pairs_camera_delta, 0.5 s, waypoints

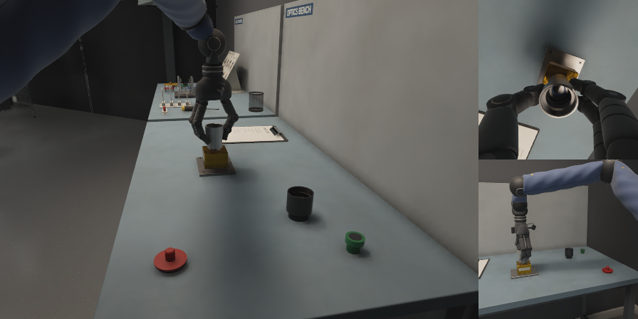R -76 -75 970, 0 93 37, -90 16 -42, 37, tips 0 -31 176, 15 28 178, -15 27 177. Base. Camera 1244, 1 -93 -37

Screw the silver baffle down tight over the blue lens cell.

position x=+0 y=+0 z=-1 rotation rx=+0.2 ry=+28.1 rz=+11.3 grip=-15 thumb thumb_x=+0 thumb_y=+14 thumb_z=-4 index index_x=+0 index_y=-11 index_z=-3 middle middle_x=+0 middle_y=-7 middle_z=-2 | base forward=+0 left=+0 turn_left=+0.0
